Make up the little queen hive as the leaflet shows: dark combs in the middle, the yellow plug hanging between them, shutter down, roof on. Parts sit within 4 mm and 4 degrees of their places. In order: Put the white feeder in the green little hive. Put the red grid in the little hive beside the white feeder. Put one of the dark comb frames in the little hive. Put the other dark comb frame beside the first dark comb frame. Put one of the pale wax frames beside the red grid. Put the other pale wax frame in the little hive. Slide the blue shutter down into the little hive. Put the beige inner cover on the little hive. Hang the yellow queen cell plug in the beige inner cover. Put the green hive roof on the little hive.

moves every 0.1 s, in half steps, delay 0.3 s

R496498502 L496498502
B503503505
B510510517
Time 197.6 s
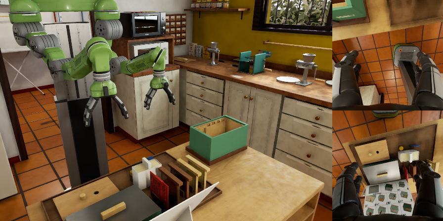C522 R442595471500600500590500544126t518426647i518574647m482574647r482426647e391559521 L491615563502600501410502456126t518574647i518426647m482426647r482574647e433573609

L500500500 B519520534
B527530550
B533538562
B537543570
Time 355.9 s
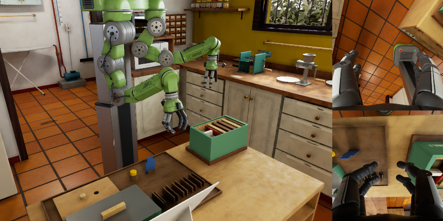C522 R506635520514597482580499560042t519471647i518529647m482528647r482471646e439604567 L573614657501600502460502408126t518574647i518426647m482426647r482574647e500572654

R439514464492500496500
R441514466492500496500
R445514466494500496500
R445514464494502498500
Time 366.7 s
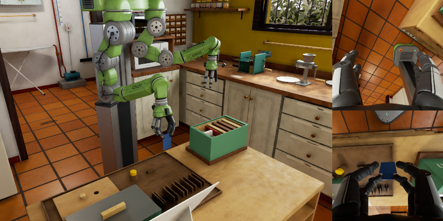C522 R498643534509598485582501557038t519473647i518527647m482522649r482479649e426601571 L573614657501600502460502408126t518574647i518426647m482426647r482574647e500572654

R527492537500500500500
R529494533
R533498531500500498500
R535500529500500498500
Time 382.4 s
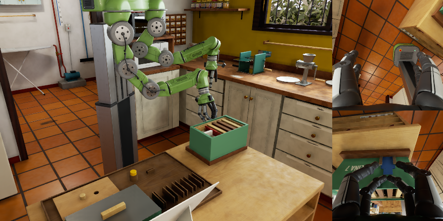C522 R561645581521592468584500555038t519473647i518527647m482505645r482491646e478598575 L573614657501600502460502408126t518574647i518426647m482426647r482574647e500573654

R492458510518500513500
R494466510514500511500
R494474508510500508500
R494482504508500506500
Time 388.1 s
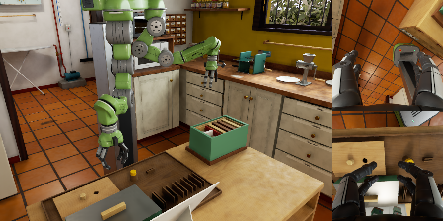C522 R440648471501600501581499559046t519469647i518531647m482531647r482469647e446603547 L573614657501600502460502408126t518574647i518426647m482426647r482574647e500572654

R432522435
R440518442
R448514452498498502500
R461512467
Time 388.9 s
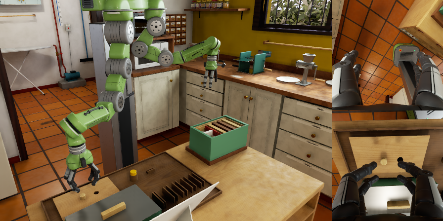C522 R417657451501600501580499560046t519469647i518531647m482531647r482469647e438597526 L573614656501600502460502408126t518574647i518426647m482426647r482574647e500572654

hold
hold
hold
R502498504
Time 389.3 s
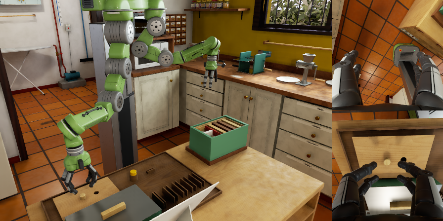C522 R416657450500600500580500560046t519469647i518531647m482531647r482469647e438597525 L573614657501600502460502408126t518574647i518426647m482426647r482574647e500572654

hold
hold
hold
R498500502t500505500i500495500m500495500r500505500
R498502502
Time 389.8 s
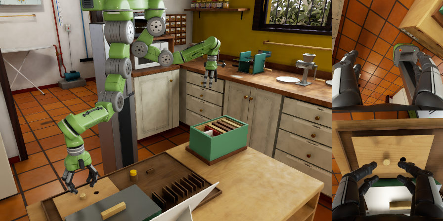C522 R417657450500600500580500560046t519469647i518531647m482531647r482469647e438597526 L573614657501600502460502408126t518574647i518426647m482426647r482574647e500572654

R500504502t500505500i500495500m500495500r500505500
R500506500t500503499i500496499m500497499r500504499
R500508498t500509497i500486496m500487496r500513496
R500510498t500502499i500496499m500497499r500503499
R500510498t500506499i500491498m500491498r500509498
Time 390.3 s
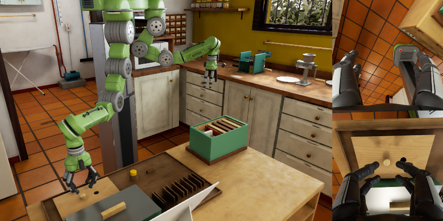C522 R417658450500600500580500560032t519476646i518524646m482525646r482476646e438597526 L573614657501600502460502408126t518574647i518426647m482426647r482574647e500572654

R500510498t500496502i500506502m500505502r500494502
R500508498m500505502
R500510498
R500510498
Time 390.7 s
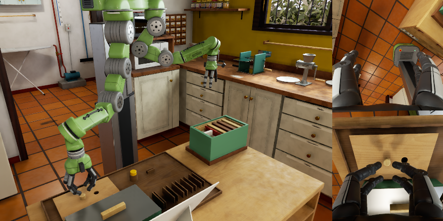C522 R417660449500600500580500560021t519480645i518517645m482518645r482482645e438597525 L573614657501600502460502408126t518574647i518426647m482426647r482574647e500572654

R500510498
R500508498
R500510500
R500510500
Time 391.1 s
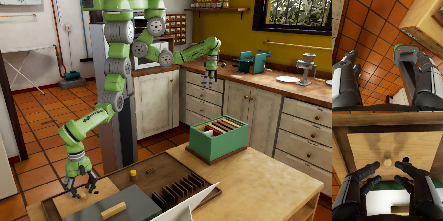C522 R417663448500600500580500560031t519476647i518524646m482523646r482476646e438597524 L573614657501600502460502408126t518574647i518426647m482426647r482574647e500572654

R500510500
R500508500
R500510502
R500510502
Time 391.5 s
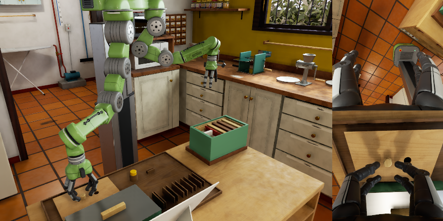C522 R417665448500600500580500560032t519476647i518524646m482524646r482476646e438597523 L573614657501600502460502408126t518574647i518426647m482426647r482574647e500572654

R500510502
R500510502
R498510504
R498508504
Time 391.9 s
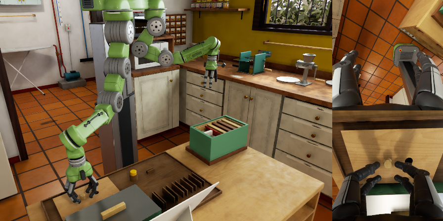C522 R417668448500600500580500560032t519476647i518524646m482524646r482476646e438597523 L573614657501600502460502408126t518574647i518426647m482426647r482574647e500572654

R500506502
R500506500
hold
hold
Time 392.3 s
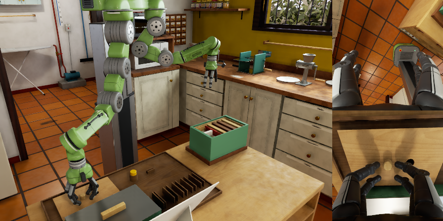C522 R417670448500600500580500560032t519476647i518524646m482524646r482476646e437597523 L573614657501600502460502408126t518574647i518426647m482426647r482574647e500572654

hold
R500498502t500501500
R502498502t500506498i500491498m500492498r500508498
Rt500502500i500498500m500498500r500502500
Rt500504499i500494499m500494499r500506499
Rt500511497i500485495m500485495r500515495
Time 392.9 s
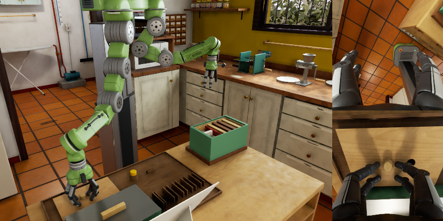C522 R418670447500600500580500560028t519478646i518522646m482522646r482478646e438597523 L573614657501600502460502408126t518574647i518426647m482426647r482574647e500572654

Rt500499501i500502501m500501501r500499501
Ri500503501m500503502r500497502
Rm500501503r500499503
Rm500497501r500503501
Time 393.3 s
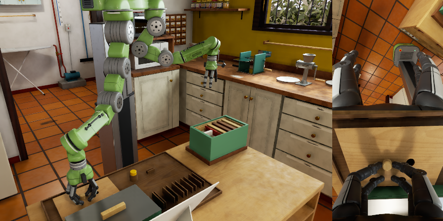C522 R418670447500600500580500560019t519482646i518517645m482512644r482488644e438597523 L573614657501600502460502408126t518574647i518426647m482426647r482574647e500572654

Rm500496500r500504500
Rm500495500r500505500
Rm500495500r500505500
Rm500495500r500505500
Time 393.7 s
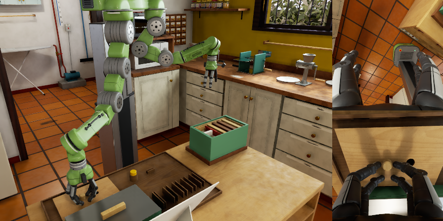C522 R418670447500600500580500560024t519479647i518519646m482514647r482486647e438597523 L573614657501600502460502408126t518574647i518426647m482426647r482574647e500572654

Rm500495500r500505500
Rm500495500r500505500
Rt500504499i500497500m500497499r500503499
Rt500513495i500484494m500485492r500515492
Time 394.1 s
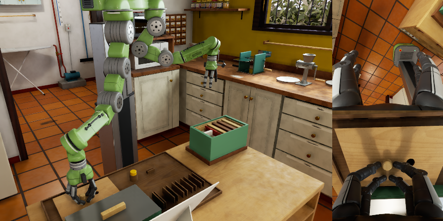C522 R418670447500600500580500560024t519479647i518519646m482508647r482491647e438597523 L573614657501600502460502408126t518574647i518426647m482426647r482574647e500572654

Rt500504500i500497501m500497500r500503500
Rt500503499i500496499m500494498r500506498
Rt500511496i500484494m500482491r500518491
Rt500519491i500472486m500471482r500529482
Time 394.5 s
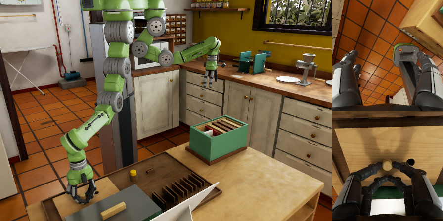C522 R418670447500600500580500560019t519482646i518517647m482506647r482493647e438597523 L573614657501600502460502408126t518574647i518426647m482426647r482574647e500572654

Rt500521490i500470484m500469480r500531480
Rt500521490i500470484m500469480
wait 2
R500494502
R500490500
R498486500
R498482502
R498478504
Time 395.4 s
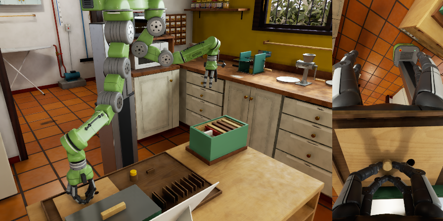C522 R418670447500600500580500560016t519484645i518516646m482505646r482495646e438597523 L573614657501600502460502408126t518574647i518426647m482426647r482574647e500572654

R500474504
R500474504
R500474502
R502476502
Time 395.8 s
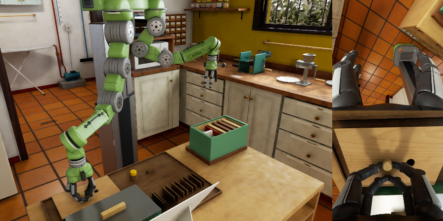C522 R418666447500600500580500560016t519484645i518516646m482505646r482495646e438597523 L573614656501600502460502408126t518574647i518426647m482426647r482574647e500572654

R502480502
R500484502
R500488502
hold
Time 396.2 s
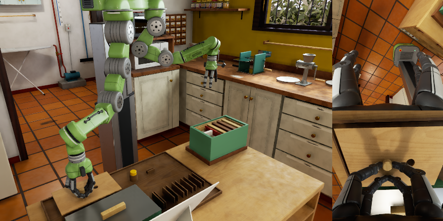C522 R418661447500600500580500560016t519484645i518516646m482505646r482495646e438597523 L573614657501600502460502408126t518574647i518426647m482426647r482574647e500572654

hold
hold
R506492508
R514484513
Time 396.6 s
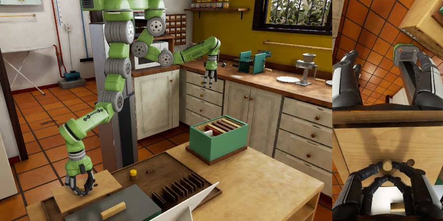C522 R418660447500600500580500560016t519484645i518516646m482505646r482495646e438596523 L573614657501600502460502408126t518574647i518426647m482426647r482574647e500572654

R525476519
R535470525
R545464534
R553460538
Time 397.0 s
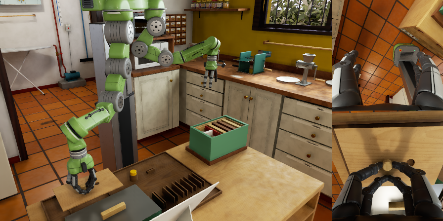C522 R422657450500600500580500560016t519484645i518516646m482505646r482495646e439597526 L573614656501600502460502408126t518574647i518426647m482426647r482574647e500572654

R559458540
R560458542
R558458544
R556458544
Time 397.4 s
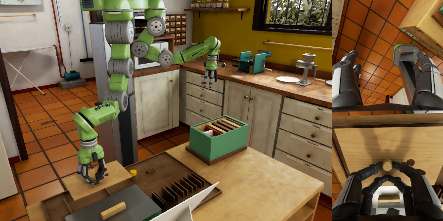C522 R431650456499600499580501560016t519484645i518516646m482505646r482495646e443599533 L573614657501600502460502408126t518574647i518426647m482426647r482574647e500572654

R558460542
R561464540
R563470540
R562472542502502500500
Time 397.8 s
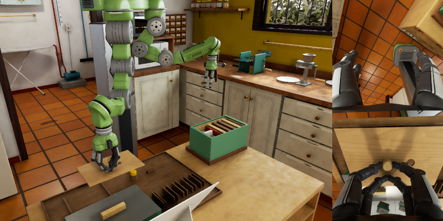C522 R444642464499600499580501560015t519484645i518516646m482505646r482495646e447599540 L573614657501600502460502408126t518574647i518426647m482426647r482574647e500572654

R562474544
R562476546502502498500
R562480546
R564482544
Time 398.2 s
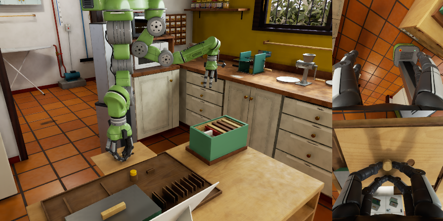C522 R457636472499600499581501559015t519484645i518516646m482505646r482495646e450597546 L573614657501600502460502408126t518574647i518426647m482426647r482574647e500572654

R564484544
R566486547502502498500
R566488547
R566488547
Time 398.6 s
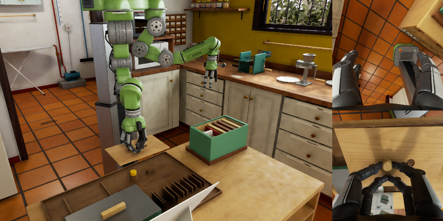C522 R470632481499600500581501559015t519484645i518516646m482505646r482495646e451595552 L573614657501600502460502408126t518574647i518426647m482426647r482574647e500572654

R568490545502502498500
R568490543
R568490543
R566490543
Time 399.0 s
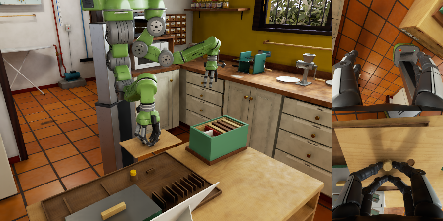C522 R484630490499600500582501558015t519484645i518516646m482505646r482495646e451592555 L573614657501600502460502408126t518574647i518426647m482426647r482574647e500572654

R566490543500502498500
R564492542
R566492545
R566494545
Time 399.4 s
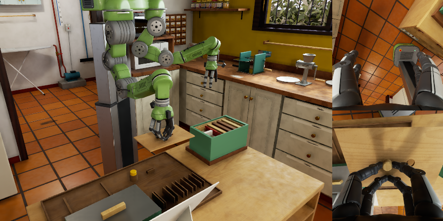C522 R499628499499600500582501557015t519484645i518516646m482505646r482495646e454590555 L573614657501600502460502408126t518574647i518426647m482426647r482574647e500572654

R566496545502500498500
R566496545
R566496545
R566496545
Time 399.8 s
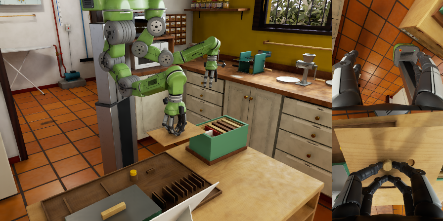C522 R515627509500600500582500557016t519484645i518516646m482505646r482495646e458588555 L573614657501600502460502408126t518574647i518426647m482426647r482574647e500572654

R566496547
R566496547
R564498546
R564498546
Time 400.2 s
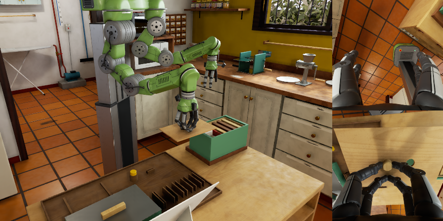C522 R527627517500600500583500556016t519484645i518516646m482505646r482495646e464586553 L573614657501600502460502408126t518574647i518426647m482426647r482574647e500572654

R564500548e540480504 Le502502500
R564502548
R564504544t500520491i500469483
R565506540
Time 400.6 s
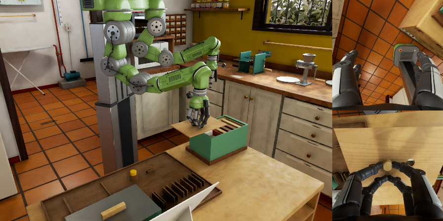C522 R541627526499600500582500557016t519484645i518516646m482505646r482495646e473583553 L573614657501600502460502408126t518574647i518426647m482426647r482574647e500572654

R563504540
R561504540
R553508536
R543508530
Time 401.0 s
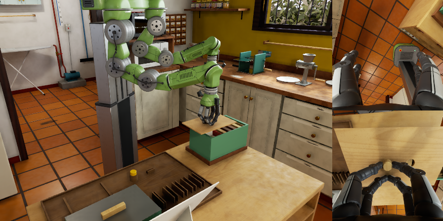C522 R555629535499600500582500557015t519484646i518515646m482505646r482495646e483580554 L573614657501600502460502408126t518574647i518426647m482426647r482574647e500573654

R531508521
R521504515
R510502508
R502498502
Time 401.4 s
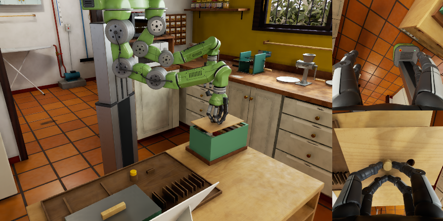C522 R565631542500600501582500557015t519484646i518515646m482505646r482495646e491578555 L573614657501600502460502408126t518574647i518426647m482426647r482574647e500573654

R498498500500500498500
hold
hold
R498500498
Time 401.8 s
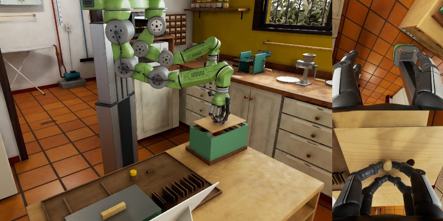C522 R566631542500600501582500557015t519484646i518515646m482505646r482495646e492578555 L573614657501600502460502408126t518574647i518426647m482426647r482574647e500573654

hold
R498502498
R496504500
R496508500
R496508500
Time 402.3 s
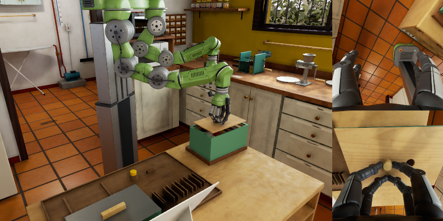C522 R567632542500600501582499557015t519484646i518515646m482505646r482495646e492578555 L573614657501600502460502408126t518574647i518426647m482426647r482574647e500573654

R496508500
R496508500
R496508500
R496506498498500498500
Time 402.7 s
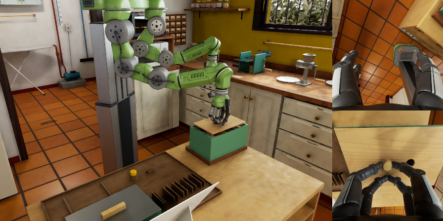C522 R566634542500600501582499557015t519484646i518515646m482505646r482495646e492579555 L573614657501600502460502408126t518574647i518426647m482426647r482574647e500573654

hold
R498502500
hold
hold
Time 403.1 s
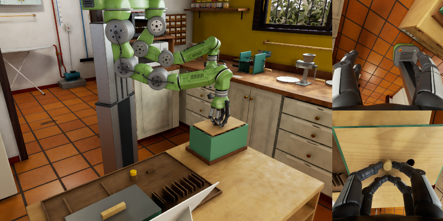C522 R566636542501600500582499557015t519484646i518515646m482505646r482495646e491580555 L573614657501600502460502408126t518574647i518426647m482426647r482574647e500573654

hold
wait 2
R496498500
R494498498
hold
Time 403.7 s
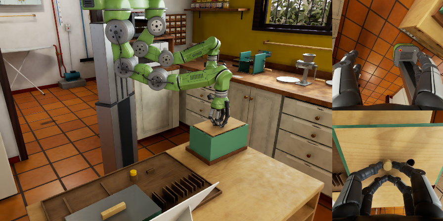C522 R566636542501600500582499557015t519484646i518515646m482505646r482495646e491580555 L573614657501600502460502408126t518574647i518426647m482426647r482574647e500573654

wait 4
R498500502
hold
R500500500
R500500500
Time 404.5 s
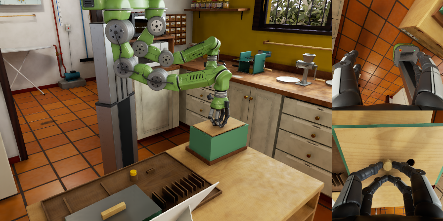C522 R566636542501600500582499557015t519484646i518515646m482505646r482495646e491580555 L573614657501600502460502408126t518574647i518426647m482426647r482574647e500573654

R498502500
R498502500
R498502498
R498502498
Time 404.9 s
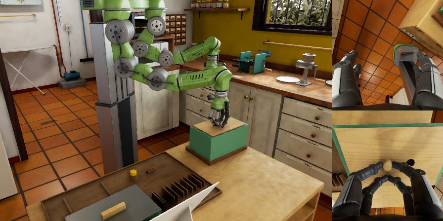C522 R566636542501600500582499557015t519484646i518515646m482505646r482495646e491580555 L573614657501600502460502408126t518574647i518426647m482426647r482574647e500573654

R496502500
R496502500
R498502500
R498504500
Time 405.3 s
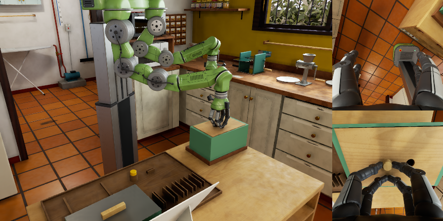C522 R566637542501600500582499557015t519484646i518515646m482505646r482495646e491580555 L573614657501600502460502408126t518574647i518426647m482426647r482574647e500573654

hold
R498502500
R498500500
R498502502
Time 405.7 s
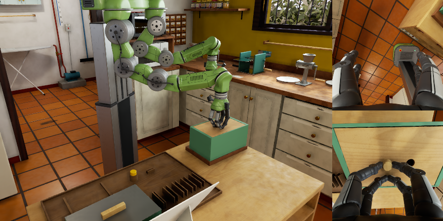C522 R566638542501600500582499557015t519484646i518515646m482505646r482495646e491581555 L573614657501600502460502408126t518574647i518426647m482426647r482574647e500573654

hold
R498498500
hold
hold
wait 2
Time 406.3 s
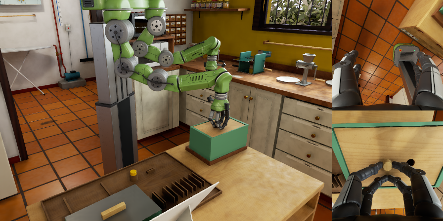C522 R566639542501600500582499557015t519484646i518515646m482505646r482495646e491581555 L573614657501600502460502408126t518574647i518426647m482426647r482574647e500573654

hold
Rt499517493i501473486m500473484r500527484
Rt500507497i500488495m500488494r500512494
R498500502t500499500i500500501m500501500r500499500
Ri500501500
Rt500499500i500502500m500501500r500499500
Rt500499500i500502500m500501500r500498500
Rt500496500i500504500m500504500r500496500
Rt500488500i500510500m500516500r500484500
Rt500486500m500521499r500479499
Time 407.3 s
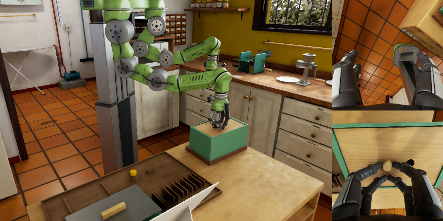C522 R566639542501600500582499557022t519481646i518518646m482507647r482492647e491581556 L573614657501600502460502408126t518574647i518426647m482426647r482574647e500573654

Rt500488500i500505500m500515500r500479499
Rt500493500i500501500r500486499
Rt500501501r500498501
Rr500503501
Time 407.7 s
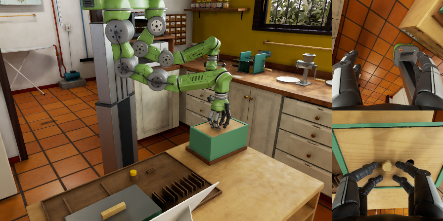C522 R566639542501600500582499557043t519467646i518526646m482524646r482474646e491581556 L573614657501600502460502408126t518574647i518426647m482426647r482574647e500573654

Rt500504500
Rt500505500r500504500
R498500500t500505500
Rt500505500
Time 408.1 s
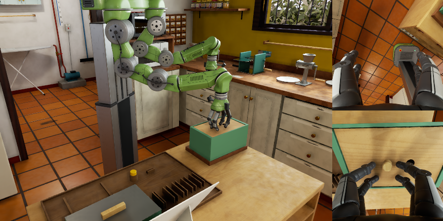C522 R566639542501600500582499557043t519468647i518526646m482526646r482472646e491581556 L573614657501600502460502408126t518574647i518426647m482426647r482574647e500573654

R498498500t500506498i500492498m500491498r500508498
R498490500t500513496i500481494m500481494r500519494
R496478498t500500501i500501501m500502501r500498501
R496466498m500508502
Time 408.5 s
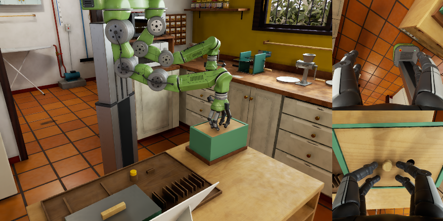C522 R566639542501600500582499557035t519473646i518525646m482524646r482475646e491581556 L573614657501600502460502408126t518574647i518426647m482426647r482574647e500573654

R494460498i500511503m500511503
R492458500500500502500i500505501
R492462498r500499500
R494468498
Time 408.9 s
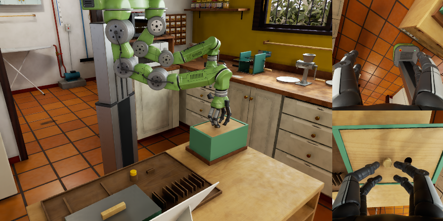C522 R566633542502600500582499557035t519474647i518525646m482524646r482475647e491579555 L573614657501600502460502408126t518574647i518426647m482426647r482574647e500573654

R496476498502500502500
hold
hold
hold
